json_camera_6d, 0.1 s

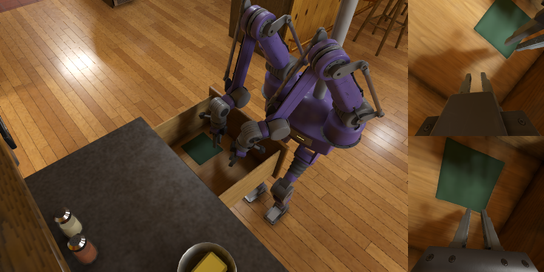R 61 36 1391, -1 64 77, 57 -63 53, 23. L 123 113 1304, -25 53 81, 11 -81 57, 23. Camera 1149, 1 -64 -77
{"right": {"position": [0.061, 0.036, 1.391], "rotation": [-0.822, -0.441, 0.360, 0.569, -0.626, 0.533], "gripper": 0.023}, "left": {"position": [0.123, 0.113, 1.304], "rotation": [-0.962, -0.230, -0.144, 0.110, -0.814, 0.570], "gripper": 0.023}}

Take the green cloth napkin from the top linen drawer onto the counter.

{"right": {"position": [0.062, 0.037, 1.393], "rotation": [-0.864, -0.385, 0.324, 0.503, -0.665, 0.552], "gripper": 0.023}, "left": {"position": [0.123, 0.113, 1.304], "rotation": [-0.962, -0.230, -0.144, 0.110, -0.814, 0.570], "gripper": 0.023}}
